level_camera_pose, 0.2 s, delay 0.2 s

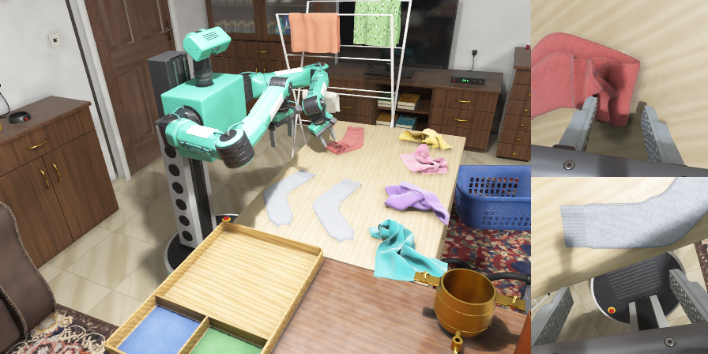R 19 697 1477, 0 100 1, -62 0 -79, 100. L 231 829 1706, 37 91 21, -79 42 -44, 46. Base. Camera 1668, -3 51 86, 100 7 0
R505674619500600501438500421100 L558707677537591521421542456046 B500500500

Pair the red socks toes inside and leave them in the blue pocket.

L561714678536591521421542456045
